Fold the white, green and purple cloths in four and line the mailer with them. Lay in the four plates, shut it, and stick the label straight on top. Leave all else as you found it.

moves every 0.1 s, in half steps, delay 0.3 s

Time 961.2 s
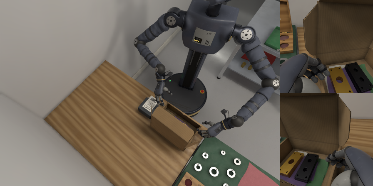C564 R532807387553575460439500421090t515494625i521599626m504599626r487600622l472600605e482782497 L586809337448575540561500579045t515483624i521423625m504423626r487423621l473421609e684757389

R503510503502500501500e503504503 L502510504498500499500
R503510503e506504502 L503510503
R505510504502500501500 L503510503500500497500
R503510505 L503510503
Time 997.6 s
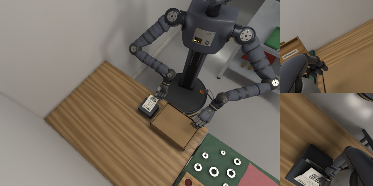C564 R510820396441526423516596521000t515540624i521550626m504551625r487547622l473549609e476766469 L577801346465593489558531575074t515498625i521409625m504409626r487408621l473409608e686760392

hold
hold
R498502499
hold
hold
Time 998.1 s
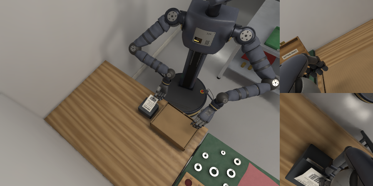C564 R510820396441527424516596522000t515540624i521550626m504551625r487547622l473549609e475766469 L577801346465593489558531575074t515498625i521409625m504409626r487408621l473409608e686760392

hold
R500496500501500498500
R500492497
R498484496
R500478494503500500500
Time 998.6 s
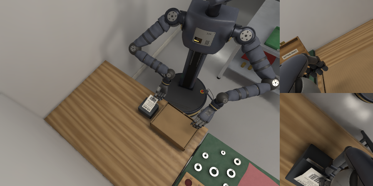C564 R510820396442527424517596522000t515540624i521550626m504551625r487547622l473549609e475766469 L577801346465593489558531575074t515498625i521409625m504409626r487408621l473409608e686760392

R500474494504502498500
R500474494503502497500
R500474494503500497500
R500476494t501515494i499490496m500495497
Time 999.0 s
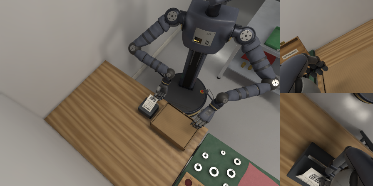C564 R510817395442529424517596523000t515540624i521550626m504551625r487547622l473549609e475764468 L577801346465593489558531575074t515498625i521409625m504409626r487408621l473409608e686760392

R500474494503500500500
R500474494504500498500
R502474494
R501478496501500498500
